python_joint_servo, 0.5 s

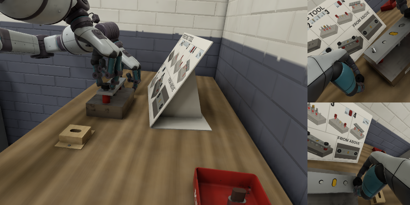R joints 145 -18 -90 92 73 -98 112, 526 412 113, -1 1 -100, 100 -6 -1, 16, tips 19 32 153, 23 81 154, 9 56 78. L joints -29 59 78 124 78 -68 11, 456 641 25, 0 0 -100, -99 -12 0, 15, tips 22 -34 153, 23 -83 155, 8 -55 92. Torso joints 275. Base. Camera 950 -107 308, -41 84 -36, 89 46 7
right.servo_j([2.523, -0.308, -1.567, 1.613, 1.280, -1.708, 1.962])
right.gripper.move(0.016)
right.move_thumb(0.019, 0.032, 0.153)
right.move_index(0.023, 0.081, 0.154)
right.move_middle(0.009, 0.056, 0.078)
left.servo_j([-0.513, 1.037, 1.370, 2.163, 1.365, -1.189, 0.193])
left.gripper.move(0.015)
left.move_thumb(0.022, -0.034, 0.153)
left.move_index(0.023, -0.083, 0.155)
left.move_middle(0.008, -0.055, 0.092)
torso.move(0.275)
base.move(0.000, 0.000, 0.000)

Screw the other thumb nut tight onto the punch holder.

right.servo_j([2.535, -0.244, -1.529, 1.664, 1.277, -1.692, 1.879])
right.gripper.move(0.024)
right.move_thumb(0.021, 0.027, 0.153)
right.move_index(0.022, 0.088, 0.155)
right.move_middle(0.009, 0.055, 0.092)
left.servo_j([-0.507, 1.045, 1.393, 2.163, 1.377, -1.215, 0.196])
left.gripper.move(0.000)
left.move_thumb(0.023, -0.048, 0.150)
left.move_index(0.025, -0.069, 0.151)
left.move_middle(0.008, -0.054, 0.084)
